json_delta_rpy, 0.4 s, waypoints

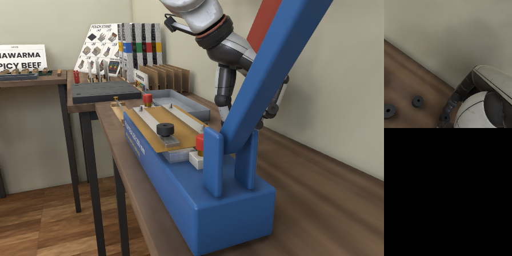R 718 -42 21, 0 0 -100, 100 -2 0, 6, tips 21 47 176, 22 85 178, 9 64 89, -14 61 80, -31 59 73. Base. Camera 411 -507 205, 37 88 -31, 92 -39 0

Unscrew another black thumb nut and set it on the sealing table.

{"arm": {"position": {"x": 0.0, "y": -0.2, "z": -0.1}, "thumb": {"thumb_x": -0.3, "thumb_y": -1.0, "thumb_z": 0.0}, "index": {"index_x": 0.0, "index_y": 1.0, "index_z": 0.0}, "middle": {"middle_x": -0.1, "middle_y": 0.0, "middle_z": -0.1}, "ring": {"ring_x": 0.5, "ring_y": -0.3, "ring_z": 0.4}, "little": {"little_x": 0.9, "little_y": -0.9, "little_z": 0.5}}, "base": {"forward": -0.1, "left": 0.0, "turn_left": 0.0}}
